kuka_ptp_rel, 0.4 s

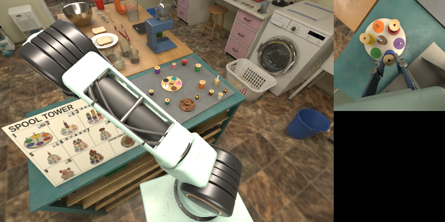R joints -45 53 -16 72 5 51 54, 573 339 101, 16 -7 -98, -36 -93 1, 33. Torso joints 430. Base. Head -18 54. Camera -11 113 697, 56 -18 -81, -30 -95 0

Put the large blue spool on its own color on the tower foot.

PTP_REL {A1 0.11, A2 2.22, A3 0.32, A4 0.30, A5 0.23, A6 -2.50, A7 0.25}
GRIP(27.2)
